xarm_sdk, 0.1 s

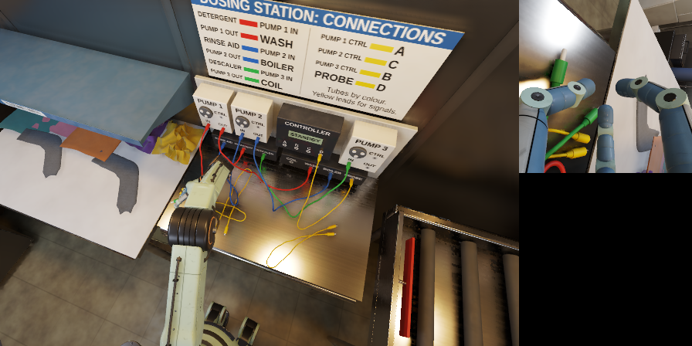R 409 315 970, -62 52 -58, 13 81 58, 25, tips 0 -21 147, 18 10 147, -18 10 147. Base. Camera 199 -141 1909, 44 20 -88, 38 -93 -2
arm.set_servo_cartesian([409.1, 315.2, 970.4, 135.4, -34.8, -160.1])
arm.set_gripper_position(152)
arm.move_thumb(0.0, -20.9, 146.7)
arm.move_index(17.6, 10.4, 146.6)
arm.move_middle(-18.0, 10.4, 146.7)
base.move(0.0, 0.0, 0.0)

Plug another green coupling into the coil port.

arm.set_servo_cartesian([403.5, 307.6, 965.8, 139.7, -34.5, -153.5])
arm.set_gripper_position(153)
arm.move_thumb(0.0, -20.3, 146.9)
arm.move_index(17.5, 10.1, 146.5)
arm.move_middle(-18.1, 10.3, 146.7)
